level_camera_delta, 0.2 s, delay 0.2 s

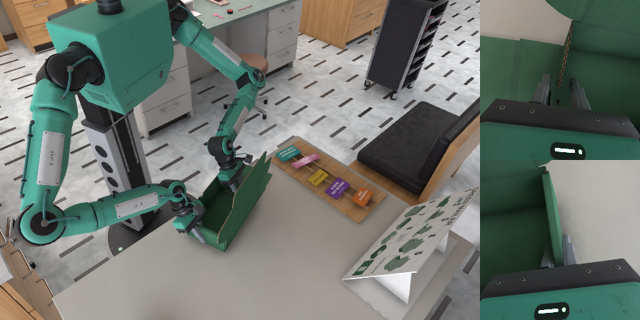R -118 993 652, 45 85 -26, -47 -2 -88, 10. L 8 988 858, 35 91 -20, -50 0 -87, 34. Base. Camera 1014, 0 69 72, 100 -1 0

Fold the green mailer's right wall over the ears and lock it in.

R498526498496501499506 L489458508502498508496 B500500500
